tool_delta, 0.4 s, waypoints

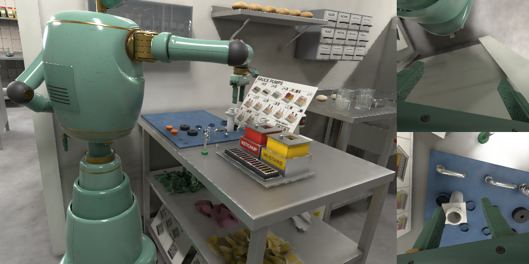R 203 250 1262, 0 100 0, -59 0 -81, 54. L -601 560 1296, -1 100 2, -100 -1 -1, 110. Base. Camera 1271, 2 32 95, 100 -5 0

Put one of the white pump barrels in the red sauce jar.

R460474526500500517504 L500500500501500500500 B500500500
